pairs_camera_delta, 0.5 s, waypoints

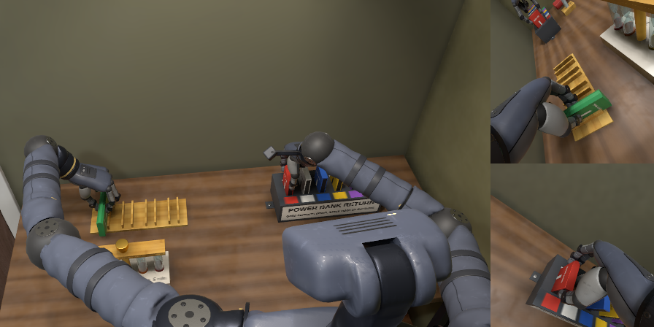R 116 33 1265, -7 71 70, -14 -70 70, 48, tips 16 14 124, 24 79 126, 6 77 125, -10 43 56, -22 42 51. L -370 111 1253, -4 70 71, -99 7 -12, 10, tips 17 -36 123, 25 -60 125, 11 -61 124, -10 -40 59, -21 -40 54. Camera 1039, 4 -70 -72

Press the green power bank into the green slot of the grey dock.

R: position x=+0 y=-1 z=-4 rotation rx=-0.5 ry=+0.1 rz=-0.1 grip=-14 thumb thumb_x=+1 thumb_y=+19 thumb_z=-3 index index_x=-1 index_y=-9 index_z=-1 middle middle_x=+1 middle_y=-9 middle_z=-2 ring ring_x=+0 ring_y=+0 ring_z=+0 little little_x=+0 little_y=+0 little_z=+0 | L: position x=+0 y=+1 z=+1 rotation rx=-0.1 ry=+0.1 rz=+0.1 grip=-10 thumb thumb_x=+3 thumb_y=-34 thumb_z=-19 index index_x=-5 index_y=+18 index_z=-8 middle middle_x=-5 middle_y=+19 middle_z=-10 ring ring_x=+0 ring_y=-2 ring_z=-3 little little_x=+0 little_y=-1 little_z=-2
